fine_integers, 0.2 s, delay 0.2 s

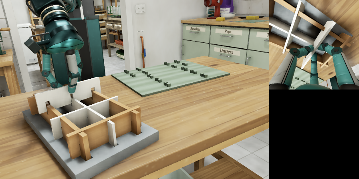R 416 -38 105, -1 -1 -100, -92 -40 1, 14, tips 0 -10 153, 16 9 153, -16 9 153. Base. Camera 976 -11 289, -90 23 -36, 27 96 -6
41613,-3780,10496,26181,-17187,-54,1427,0,-998,15305,1558,900,15283,-1588,917,15263,0,0,0

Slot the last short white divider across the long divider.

41636,-3789,10057,26184,-17194,-38,0,0,-540,15076,1386,816,15226,-1527,855,15236,-14,-2,-1
